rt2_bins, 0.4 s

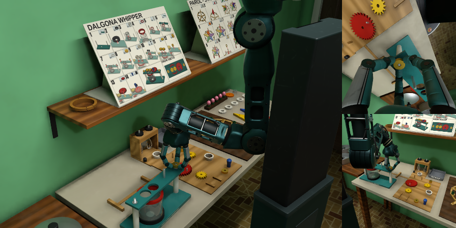R 297 84 942, 0 1 -100, -64 77 1, 22, tips 0 -19 151, 16 9 152, -18 10 153. Base. Camera -524 797 1698, 68 -57 -45, -64 -77 0

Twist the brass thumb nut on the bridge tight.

0 128 128 129 128 128 87 243 128 128 128 128 128 128 128 128 128 128 128 128
